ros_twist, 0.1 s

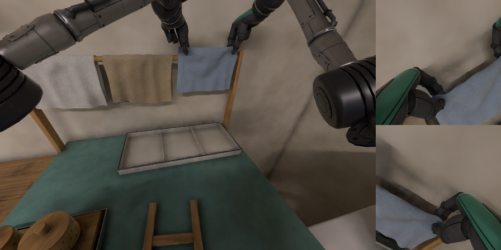R 727 -243 385, 22 8 -97, 96 13 23, 0, tips 15 41 123, 23 57 125, 6 56 125, -10 42 57, -21 41 52. L 700 -55 384, 39 -27 -88, -92 -2 -39, 0, tips 15 -40 123, 23 -54 125, 6 -54 124, -10 -42 57, -21 -41 52. Base. Head -6 26. Camera 149 -9 423, 83 -9 -55, -10 -100 1

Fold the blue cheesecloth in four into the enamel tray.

right_twist: {linear: {x: 0.004, y: -0.001, z: 0.007}, angular: {x: 0.00, y: 0.00, z: 0.00}}
right_gripper: {position: 0.000}
right_thumb: {thumb_x: 0.000, thumb_y: 0.000, thumb_z: 0.000}
right_index: {index_x: 0.000, index_y: 0.000, index_z: 0.000}
right_middle: {middle_x: 0.002, middle_y: -0.012, middle_z: -0.008}
right_ring: {ring_x: 0.000, ring_y: 0.000, ring_z: 0.000}
right_little: {little_x: 0.000, little_y: 0.000, little_z: 0.000}
left_twist: {linear: {x: -0.006, y: 0.001, z: 0.003}, angular: {x: 0.00, y: 0.00, z: 0.00}}
left_gripper: {position: 0.000}
left_thumb: {thumb_x: 0.000, thumb_y: 0.000, thumb_z: 0.000}
left_index: {index_x: 0.000, index_y: 0.000, index_z: 0.000}
left_middle: {middle_x: 0.000, middle_y: 0.000, middle_z: 0.000}
left_ring: {ring_x: 0.000, ring_y: 0.000, ring_z: 0.000}
left_little: {little_x: 0.000, little_y: 0.000, little_z: 0.000}
cmd_vel: {linear: {x: 0.000, y: 0.000}, angular: {z: 0.00}}
head: {pan: 0.00, tilt: 0.00}
